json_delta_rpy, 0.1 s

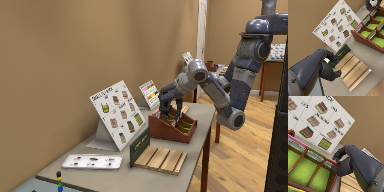R 528 -10 146, 13 -1 -99, 99 -2 13, 18, tips 15 31 124, 24 63 125, 7 63 125, -10 42 59, -22 40 53. L 376 393 219, 0 0 -100, -97 24 0, 24, tips 15 -27 124, 23 -66 126, 7 -66 125, -10 -40 66, -22 -39 59. Base. Camera 112 1344 576, 37 -89 -26, -93 -38 0

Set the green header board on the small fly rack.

{"right": {"position": {"x": 0.3, "y": -0.2, "z": 3.1}, "grip": 0.21}, "left": {"position": {"x": 2.0, "y": -0.2, "z": 2.1}, "rotation": {"roll": 0.0, "pitch": 0.0, "yaw": 0.3}, "grip": 0.23}}
